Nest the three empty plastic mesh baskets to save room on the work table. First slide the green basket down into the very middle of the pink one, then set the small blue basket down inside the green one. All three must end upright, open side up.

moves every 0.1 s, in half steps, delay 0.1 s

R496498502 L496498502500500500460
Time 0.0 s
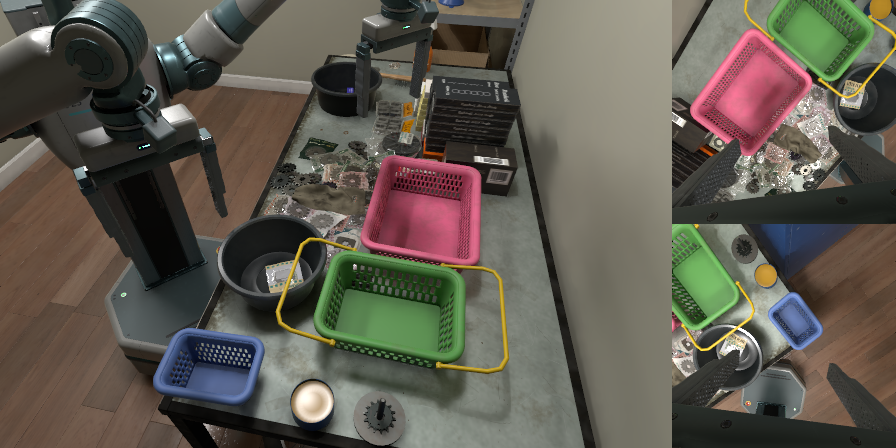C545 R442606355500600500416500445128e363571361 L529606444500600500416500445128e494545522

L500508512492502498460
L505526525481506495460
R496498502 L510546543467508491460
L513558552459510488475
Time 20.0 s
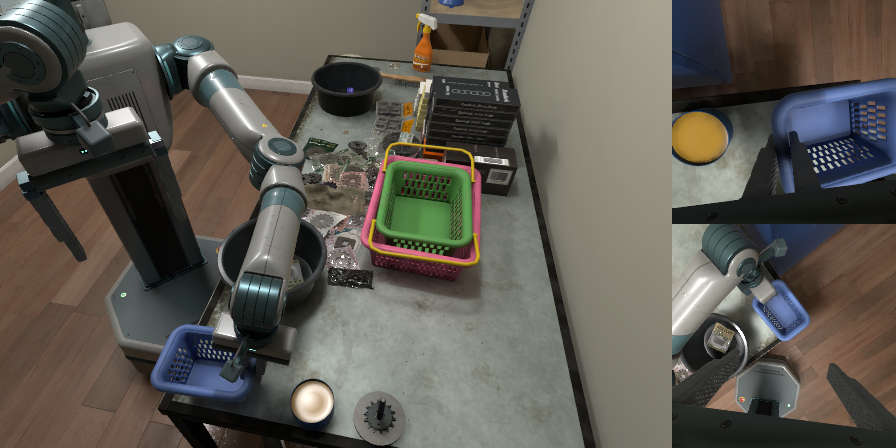C545 R427606354500600500416500445128e345562356 L459684338482598503403481516019e470624422

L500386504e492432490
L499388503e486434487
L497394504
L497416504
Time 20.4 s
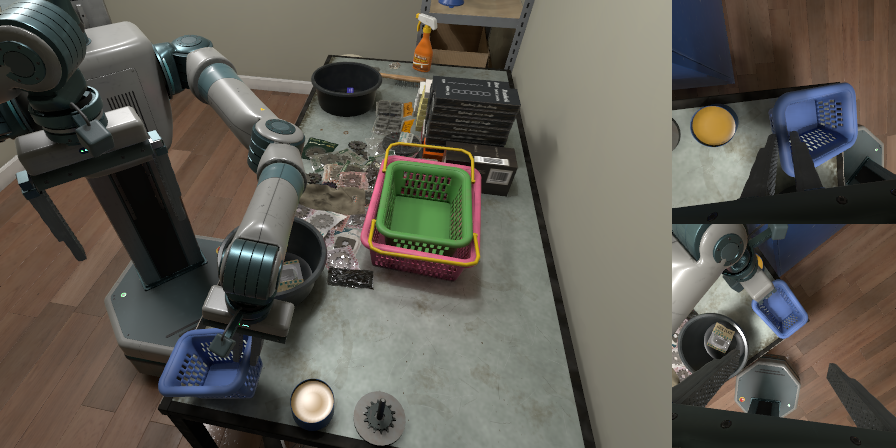C545 R427606354500600500416500445128e345562356 L460668338482598503403481516019e471615421

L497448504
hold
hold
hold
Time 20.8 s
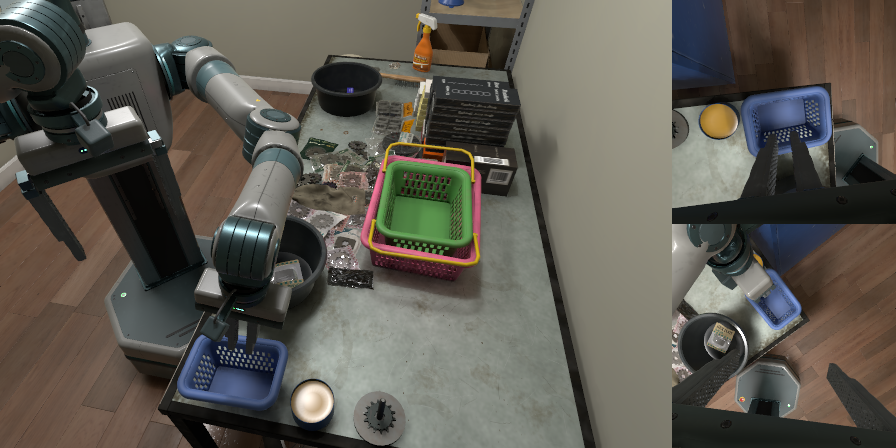C545 R427606354500600500416500445128e345563356 L459660338481598503403481516000e469609420

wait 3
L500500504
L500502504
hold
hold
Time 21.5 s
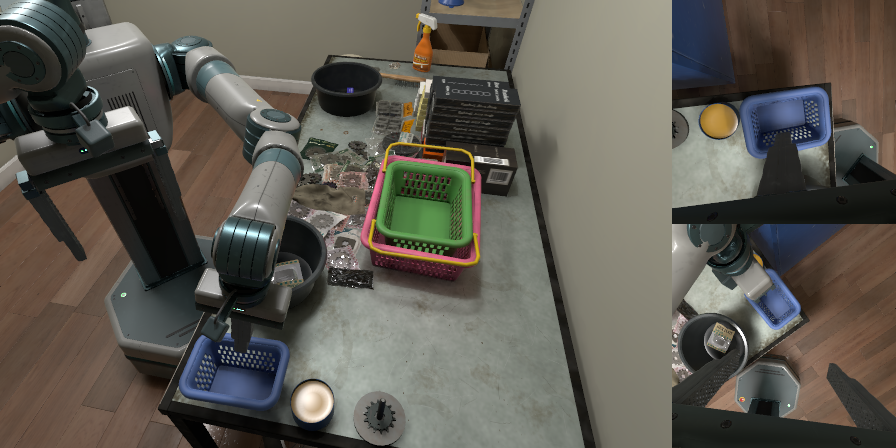C545 R427606354500600500416500445128e345563356 L460660338481598503403481516000e470609420

hold
R473498513e474484498 L471504509499500489540
R445498524e442476493 L440512515497500479540
R414498534e414478486 L410522520493500467539
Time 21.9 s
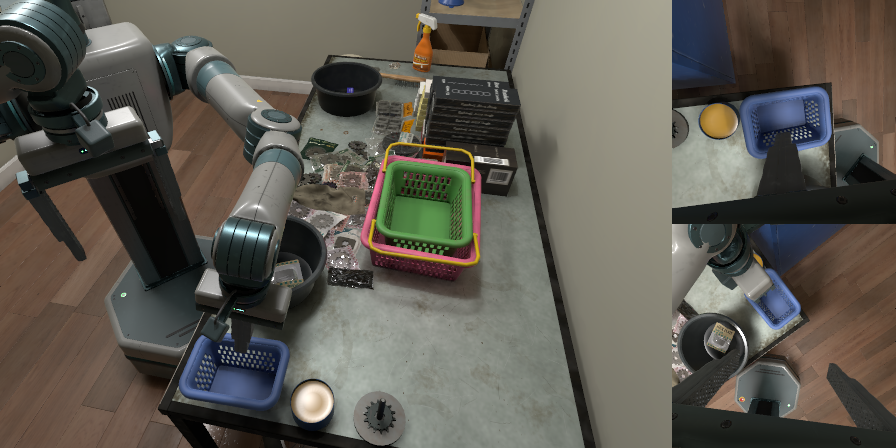C545 R425606354500600500416500445128e341560356 L458661339484599503403484516019e471610421

R396498539e403490481 L397526520493500463500
R386500542e397498479 L395532521493502463500
R385500543e397500484 L399536519495502466500
R385500543e399502487 L409536518496502472500
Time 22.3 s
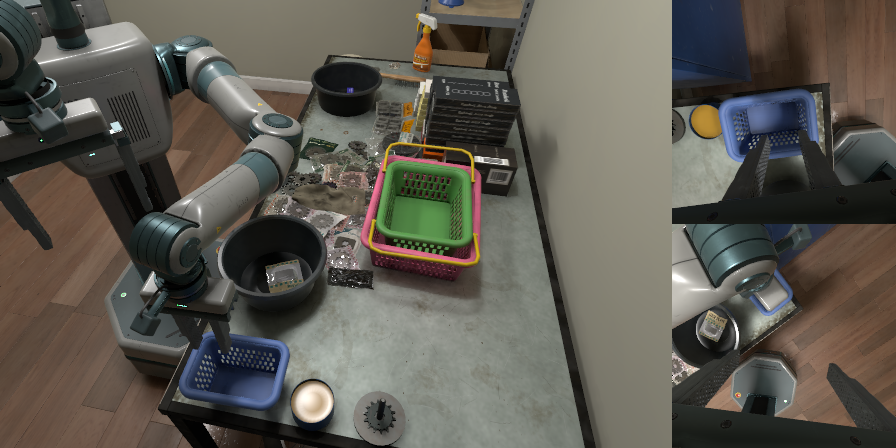C545 R408606361500600499416500445128e323558353 L441665342506600499402506517042e468613420

R389498543 L425534517496500477500
R397496541 L452522513497500486500
R413498537
R443498525 L493502504
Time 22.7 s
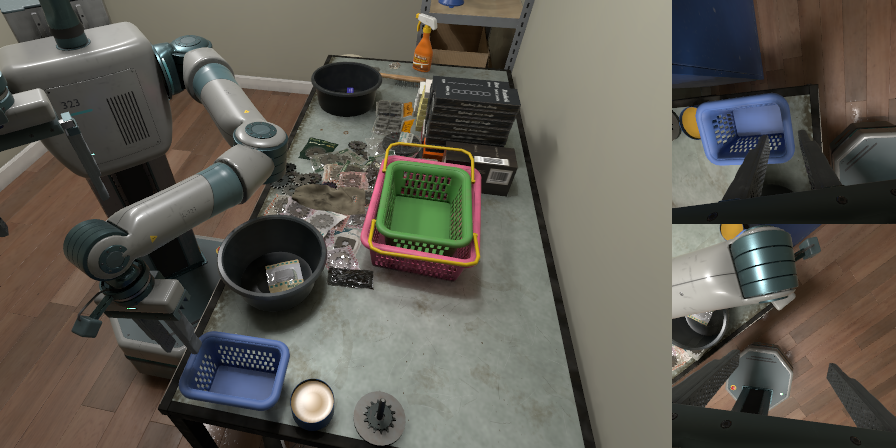C545 R390606367501600499416500445128e307559352 L429671344519598497403519517042e463615417

R472498515
hold
hold
hold
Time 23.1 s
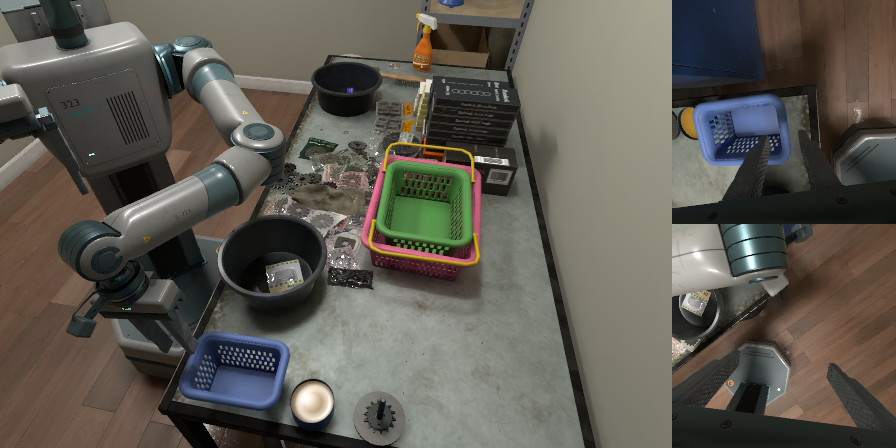C545 R384606369500600500416500445128e304559352 L429671344519598497403519517042e463615416

hold
hold
R502498504
R505498504 L504496503
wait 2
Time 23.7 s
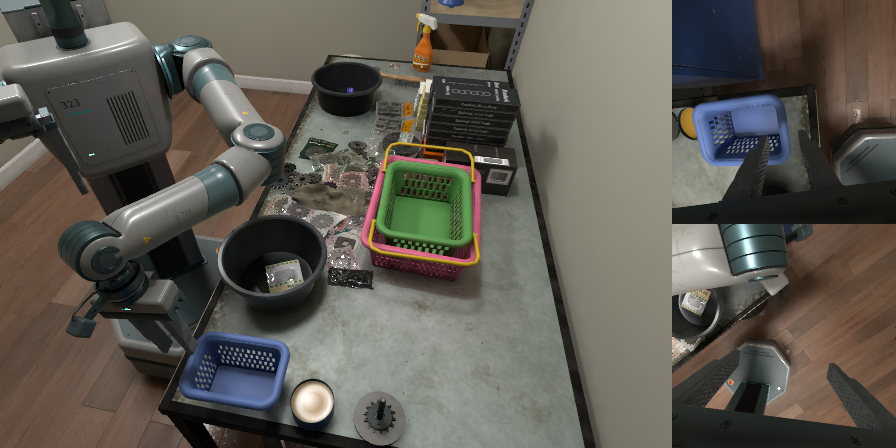C545 R384606369500600500416500445128e305559352 L429671344519598497403519517042e463615416

L499498503
L499498503
hold
L502504504
L508536502
L513570499
